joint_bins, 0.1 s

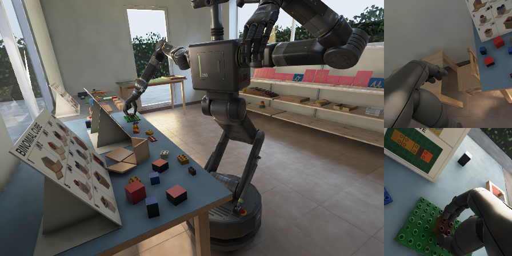R joints 61 121 -110 106 42 -2 59, 179 -633 780, 3 1 -100, 90 -43 2, 25, tips 14 26 124, 23 67 125, 7 67 125, -10 43 56, -22 42 51. L joints 87 76 -38 123 86 -102 42, 375 341 1129, 0 0 -100, -100 0 0, 96, tips 15 12 123, 21 -106 124, 4 -106 125, -13 -107 122, -28 -104 102. Torso joints 251. Base. Camera 961 581 1146, -72 -60 -34, -62 78 -6

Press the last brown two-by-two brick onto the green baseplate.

131 127 126 127 127 127 128 28 128 128 128 128 128 128 128 128 128 128 128 128 128 128 128 128 128 128 128 128 128 128 255 128 128 128 128 128 128 128 128 128 128 128 128 128 128 128 128 128 128 128
